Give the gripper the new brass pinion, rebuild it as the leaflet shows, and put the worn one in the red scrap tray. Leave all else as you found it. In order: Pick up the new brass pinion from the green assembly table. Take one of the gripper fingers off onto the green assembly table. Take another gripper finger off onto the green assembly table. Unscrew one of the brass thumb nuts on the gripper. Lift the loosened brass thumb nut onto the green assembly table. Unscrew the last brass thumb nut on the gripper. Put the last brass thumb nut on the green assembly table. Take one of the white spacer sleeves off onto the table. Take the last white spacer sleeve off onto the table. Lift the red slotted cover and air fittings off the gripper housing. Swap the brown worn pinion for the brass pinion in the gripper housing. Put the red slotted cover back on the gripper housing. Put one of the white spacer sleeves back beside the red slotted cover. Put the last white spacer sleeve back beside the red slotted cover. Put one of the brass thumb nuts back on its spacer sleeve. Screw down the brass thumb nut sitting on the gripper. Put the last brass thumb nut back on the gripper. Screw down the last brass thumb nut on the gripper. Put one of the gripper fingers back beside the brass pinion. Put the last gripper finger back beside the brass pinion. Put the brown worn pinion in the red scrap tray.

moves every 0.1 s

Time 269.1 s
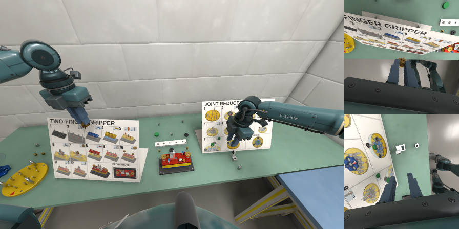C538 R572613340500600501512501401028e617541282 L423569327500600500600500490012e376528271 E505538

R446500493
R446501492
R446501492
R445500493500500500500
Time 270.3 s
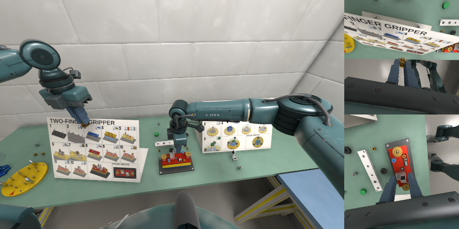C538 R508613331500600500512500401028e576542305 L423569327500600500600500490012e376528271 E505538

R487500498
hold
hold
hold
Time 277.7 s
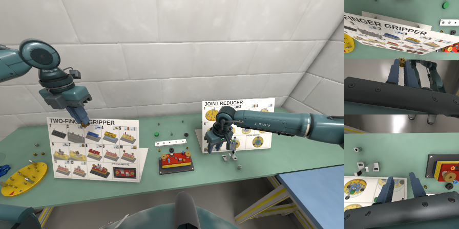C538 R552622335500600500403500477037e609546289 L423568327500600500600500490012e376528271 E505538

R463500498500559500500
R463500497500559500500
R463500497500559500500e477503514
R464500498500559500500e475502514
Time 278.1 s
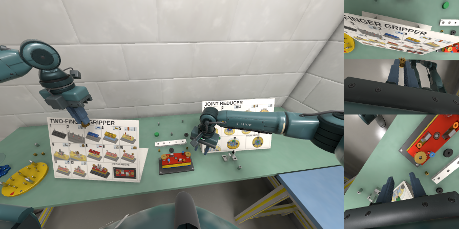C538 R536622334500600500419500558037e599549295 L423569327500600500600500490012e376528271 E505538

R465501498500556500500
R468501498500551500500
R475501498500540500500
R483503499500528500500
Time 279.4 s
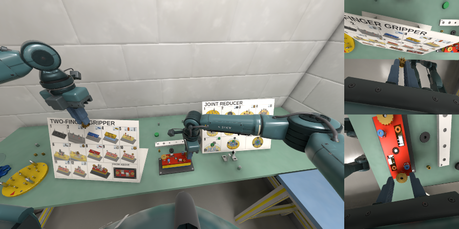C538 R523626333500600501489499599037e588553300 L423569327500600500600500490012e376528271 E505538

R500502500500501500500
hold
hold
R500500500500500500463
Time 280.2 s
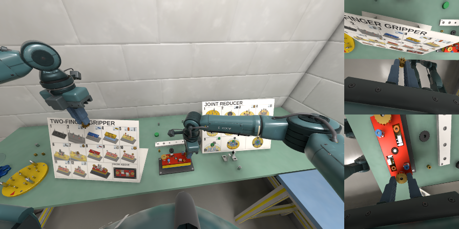C538 R523627333500600500490500600026e588554300 L423569327500600500600500490012e376528271 E505538

R500500500500476500500
R500500500500453500500
R500500500500441500500
R500500500500439500500
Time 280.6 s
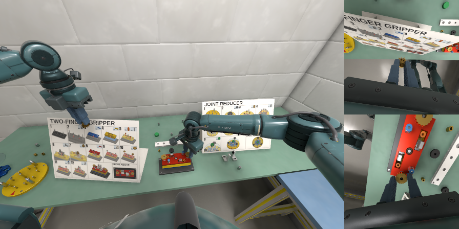C538 R523627333500600500431500572026e588553301 L423569327500600500600500490012e376528271 E505538

R500500500500439500500e498492502
R500500500500439500500
R500500500500439500500
R500500500500439500500
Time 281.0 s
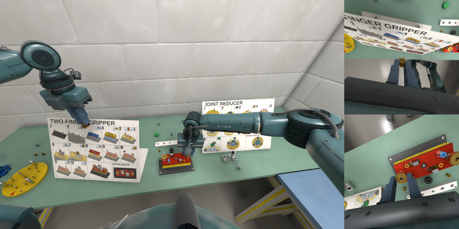C538 R523626333500600500400500492026e587550301 L423569327500600500600500490012e376528271 E505538

R500500499500439500500
R500500499500439500500
R500500499500439500500
R500500499500439500500
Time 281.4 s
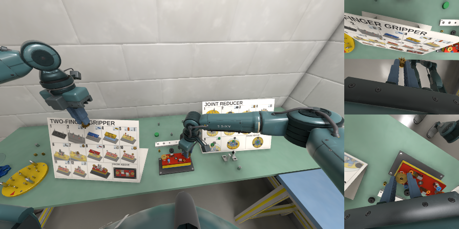C538 R523626333500600500442500418026e587550301 L423569327500600500600500490012e376528271 E505538

R500500499500439500500
R500500499500438500500
R500500499500439500500
R500500499500438500500e499494501
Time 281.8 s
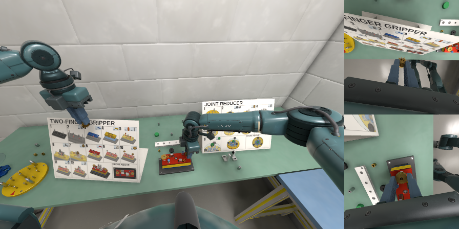C538 R523626333500600500527500404026e587549301 L423569327500600500600500490012e376528271 E505538

R500500499500439500500
R500500500500439500500
R500500500500438500500
R501500500500438500500
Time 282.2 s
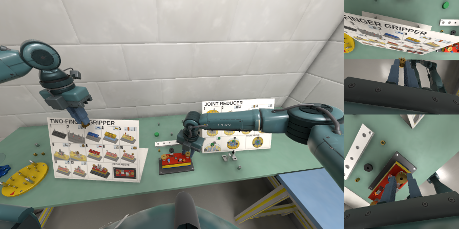C538 R523626333500600500592500460026e586547302 L423569327500600500600500490012e376528271 E505538

R501500500500439500500
R500500500500439500500
R500500500500438500500
R500500500500442500500
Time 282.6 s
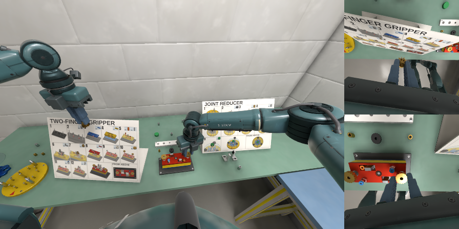C538 R523626333500600500589500545026e586547302 L423569327500600500600500490012e376528271 E505538

R500500500500464500500
R500500500500486500500
hold
hold
R500500500500500500510
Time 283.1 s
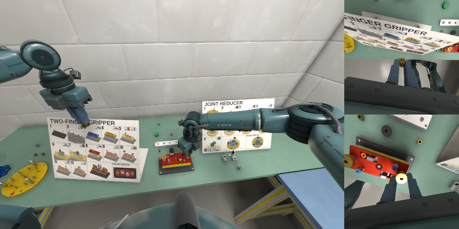C538 R523626333500600501577500563026e586547302 L423569327500600500600500490012e376528271 E505538

R500500500500500500508
hold
hold
R500500500500504500500
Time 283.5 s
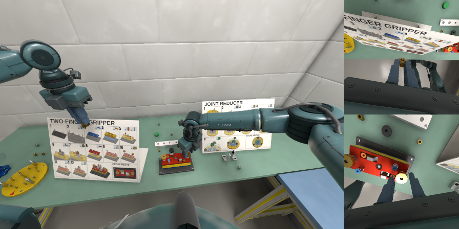C538 R523626333500600501577500563034e586547302 L423569327500600500600500490012e376528271 E505538

R500500500500524500500e500498500
R500500500500546500500
R500500500500559500500
R500500500500561500500
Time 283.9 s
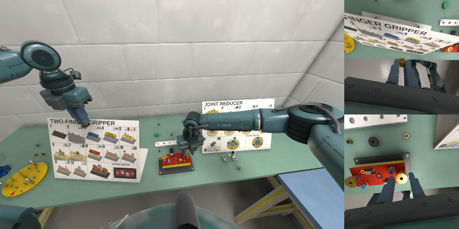C538 R523626333500600500599500513034e586547302 L423569327500600500600500490012e376528271 E505538

R500500500500561500500
R500500500500562500500e500500500
R500500500500562500500
R500500500500561500500
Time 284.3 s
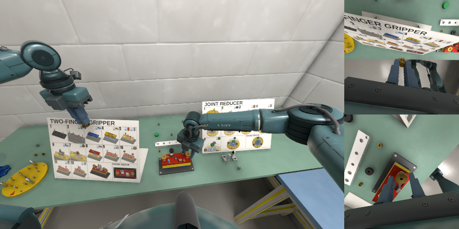C538 R523626333500600500573500431034e586547302 L423569327500600500600500490012e376528271 E505538

R500500500500561501500
R500500500500561500500
R500500500500561500500
R500500500500561500500e500500500
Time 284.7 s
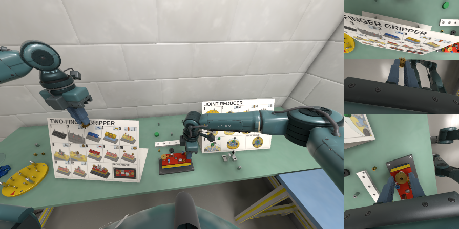C538 R523626333500600500493500400034e587549301 L423569327500600500600500491012e376528271 E505538

R500500500500561500500
R500500500500561500500
R500500500500561500500
R500500500500561500500
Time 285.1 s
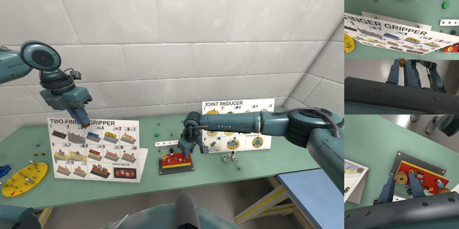C538 R523626333500600500418500442034e587550301 L423569327500600500600500490012e376528271 E505538

R500500500500561500500
R500500500500561500500e500501500
R500500500500561500500
R500500500500561500500
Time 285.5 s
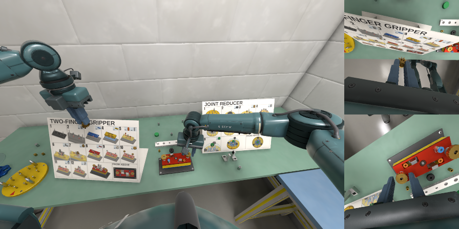C538 R523626333499600500401499516034e588551301 L423569327500600500600500490012e376528271 E505538

R500500500499561500500
R500500500499562500500
R500500500500561500500e499503500
R500500500500557500466
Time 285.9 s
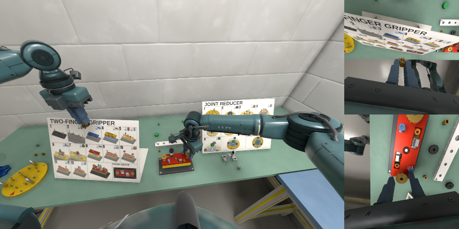C538 R523626333500600500460500591034e588553300 L423569327500600500600500490012e376528271 E505538

R500500500500536500500
R500501500500514500500
hold
R500500500500496500500
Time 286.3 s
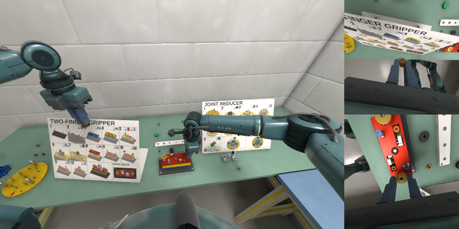C538 R523626333499600500491500600026e588554300 L423569327500600500600500490012e376528271 E505538

R500500500500476500500
R500500500500453500500
R500500500500441500500
R500500500500439500500
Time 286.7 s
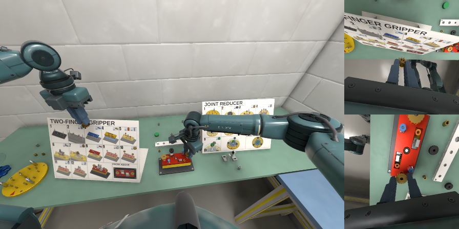C538 R523626333499600500448500586026e588553301 L423569327500600500600500490012e376528271 E505538

R500500500500439500500e498493502
R500500500500439500500
R500500500501439500500
R500500500501439500500
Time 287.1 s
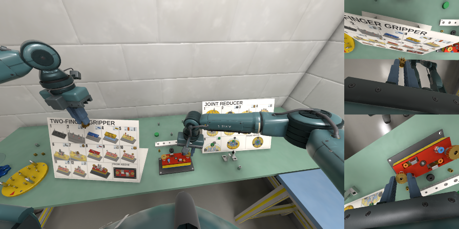C538 R523626333500600500401500515026e587550301 L423569327500600500600500491012e376528271 E505538

R500501500500439500500
R500501500500438500500
R500500500500438500500
R500500500500439500500
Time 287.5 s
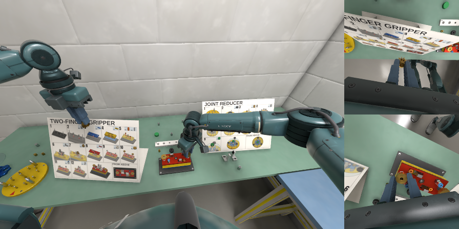C538 R523626333500600500434500425026e587549301 L423569327500600500600500490012e376528271 E505538

R500500500500439500500
R500501500500438500500e498496501
R500501500500439500500
R500501500500439500500
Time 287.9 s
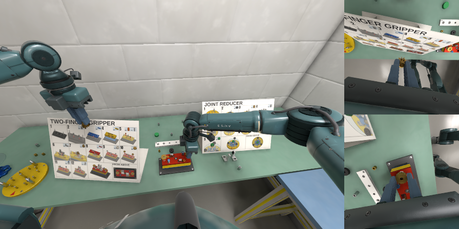C538 R523627333500600500516500401026e587549302 L423569327500600500600500490012e376528271 E505538

R500501500500439500500
R500500500500439500500
R500501500500439500500
R500501500500439500500
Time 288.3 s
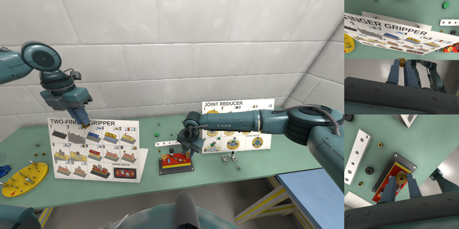C538 R523626333500600500580500441026e586548302 L423570327500600500600500490012e376528271 E505538

R500501500500439500500
R500501500500439500500
R500501500500439500500
R500501500500443500500e498497501
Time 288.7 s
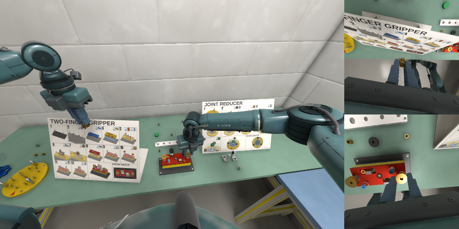C538 R523626333500600500594500535026e586547302 L423569327500600500600500490012e376528271 E505538

R500501500500463500500
hold
hold
hold
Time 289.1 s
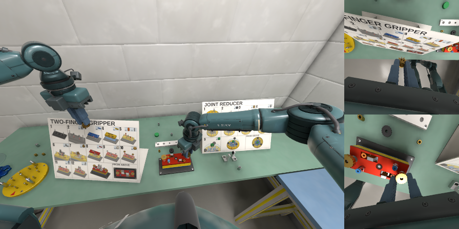C538 R523627333500600500577500563026e586547302 L423570327500600500600500490012e376528271 E505538

R500501500500500500510
R500501500500500500508
R500500500
hold
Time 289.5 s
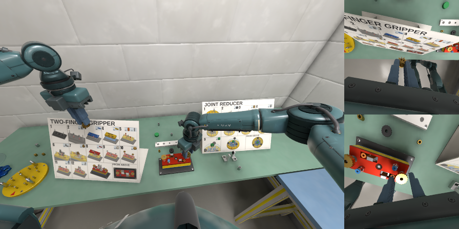C538 R523627333500600500577500563034e586547302 L423570327500600500600500490012e376528271 E505538

R500499500500513500500
R500500500500536500500
R500500500500554500500
R500500500500561500500e500501500
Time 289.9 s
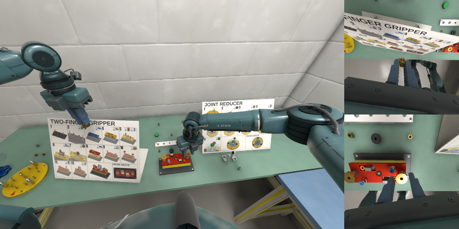C538 R523627333500600500597500524034e586548302 L423570327500600500600500490012e376528271 E505538

R500500500500561500500
R500500500500561500500
R500500500500561501500
R500500500500561500500e500501500
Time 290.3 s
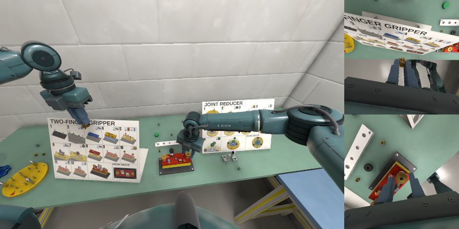C538 R523627333500600500580500440034e587548302 L423569327500600500600500490012e376528271 E505538

R500500500500561500500
R500500500500562500500
R500500500500561500500
R501500500500562500500e500501500
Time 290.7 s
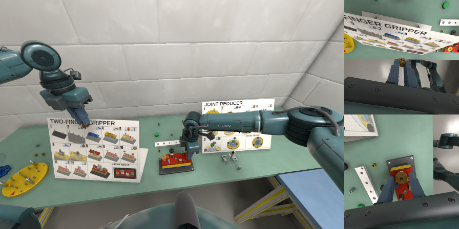C538 R523626333500600500504500400034e587549301 L423569327500600500600500490012e376528271 E505538

R500500500500561500500
R500500500500561500500
R500500500500561500500
R500500500500562500500
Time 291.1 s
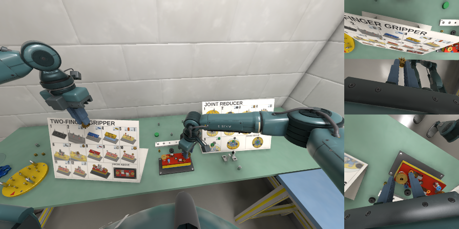C538 R523626333500600500433500426034e587550301 L423569327500600500600500490012e376528271 E505538

R500500500500561500500e500501500
R500500500500561500500
R500500500500561500500
R500501500500561500500
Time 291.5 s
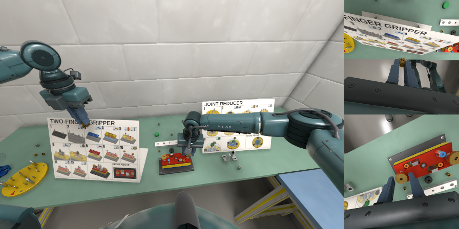C538 R523626333500600500400500505034e588551301 L423569327500600500600500490012e376528271 E505538

R500500500500562500500
R500500500499562500500e499503500
R500500500499561500500
R500500500500560500500
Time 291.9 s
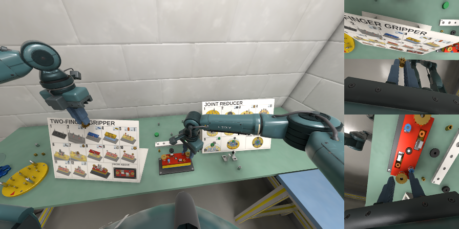C538 R523626333500600500450500587034e588552301 L423569327500600500600500490012e376528271 E505538

R500500500500547500466
R500500500500524500500
hold
hold
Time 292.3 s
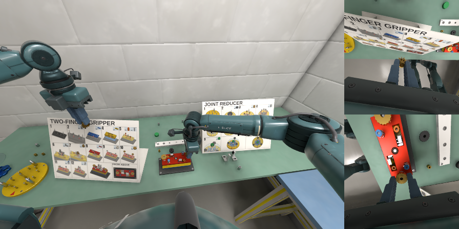C538 R523626333500600500491500600026e588554300 L423569327500600500600500490012e376528271 E505538

R500500500500487500500
R500500500500463500500
R500500500500446500500e498493502
R500500500500440500500
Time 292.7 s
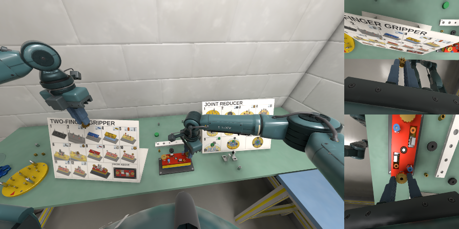C538 R523626333500600500449500586026e588552301 L423569327500600500600500490012e376528271 E505538

R500501500500438500500
R500501500500438500500
R500501500501439500500
R500500500501439500500
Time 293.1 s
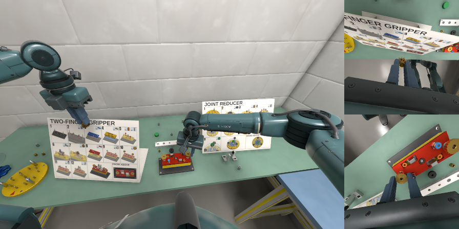C538 R523626333500600500401500515026e587551301 L423569327500600500600500490012e376528271 E505538

R500500499500439500500
R500501499500439500500
R500501499500439500500
R500501500500439500500e499495501
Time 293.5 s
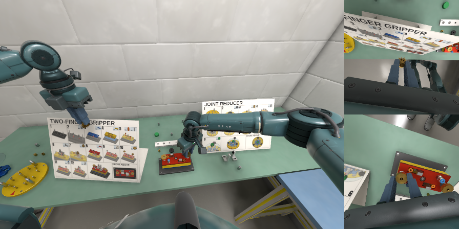C538 R523626333500600501426500433026e587550301 L423569327500600500600500490012e376528271 E505538

R500501500499438500500
R500501500500439500500
R500501500500439500500
R500501500500439500500
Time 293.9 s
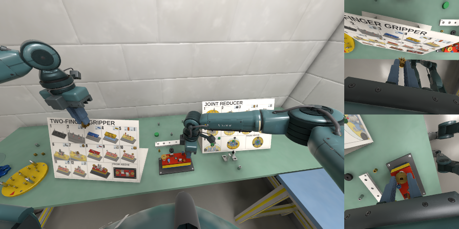C538 R523626333500600500505500400026e587548302 L423569327500600500600500490012e376528271 E505538

R500501500500439500500
R500501500500438500500
R500501500500439500500
R500501500500439500500
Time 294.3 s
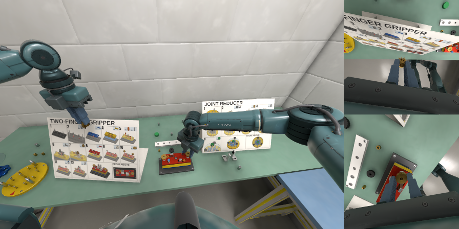C538 R523626333500600500580500440026e587548302 L423569327500600500600500490012e376528271 E505538

R500501500500439500500e498496501
R500501500500438500500
R500501500500439500500
R500501500500439500500
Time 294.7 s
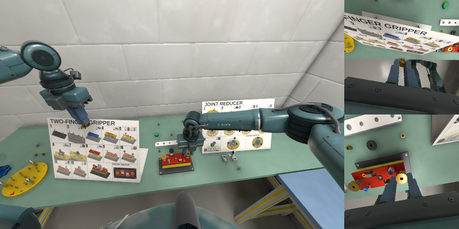C538 R523626333500600500597500524026e586547302 L423569327500600500600500490012e376528271 E505538

R500501500500452500500
R500501500500475500500
hold
hold
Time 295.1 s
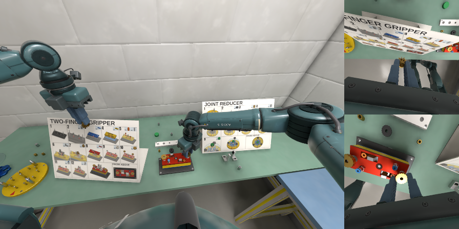C538 R523626333500600500577500563026e586546302 L423569327500600500600500490012e376528271 E505538

hold
R500501500500500501510
R500501500500500501508
R500501500500501500500
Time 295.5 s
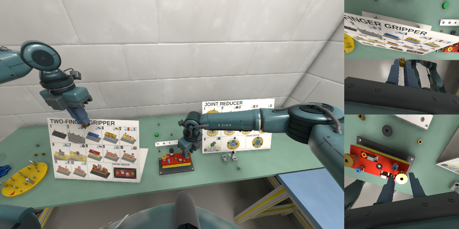C538 R523626333499600500577500564034e586547302 L423569327500600500600500490012e376528271 E505538

hold
R500499500500513500500
R500499500500536500500
R500500500500554500500e500499500
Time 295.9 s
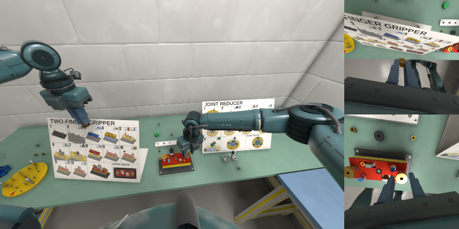C538 R523626333500600500594500535034e586547302 L423569327500600500600500490012e376528271 E505538

R500501500500560500500
R500500500500562500500
R500500500500562500500
R500500500500562500500
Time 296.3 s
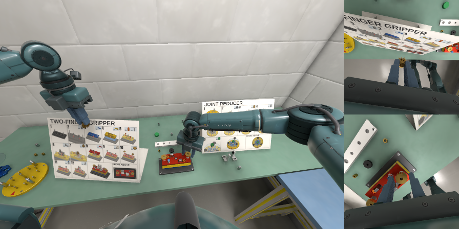C538 R523626333500600500586500449034e587547302 L423569327500600500600500490012e376528271 E505538

R500500500500561500500
R500500500500561500500e500501500
R500500500500561500500
R500500500500561500500
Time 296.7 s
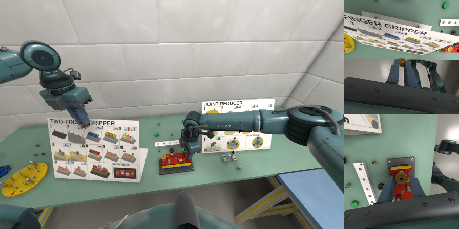C538 R523626333500600500515500401034e587548302 L423569327500600500600500491012e376528271 E505538

R500500500500561500500
R500500500500561500500e500500500
R500500500500561500500
R500500500500562500500
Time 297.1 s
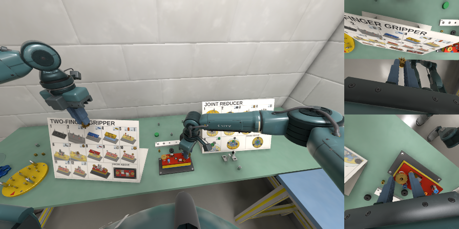C538 R523626333500600500433500426034e587549301 L423569327500600500600500491012e376528271 E505538

R500501500500561500500
R500500500500561500500
R500500500500561500500
R500500500500561500500e500501500
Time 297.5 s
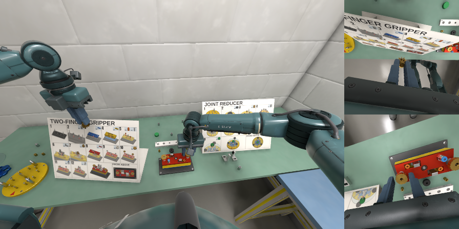C538 R523626333500600500400500505034e587551301 L423569327500600500600500490012e376528271 E505538

R500500500500562500500
R500500500500562500500
R500500500500562500500
R500500500499561500500
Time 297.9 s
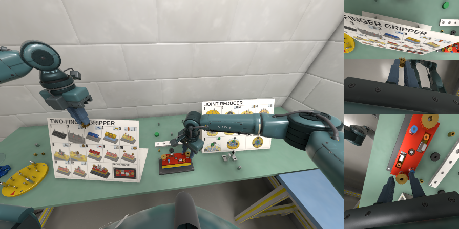C538 R523626333500600500441499581034e588552301 L423569327500600500600500490012e376528271 E505538

R500500500499560500500e499503500
R500500500500547500466
R500500500500524500500
hold
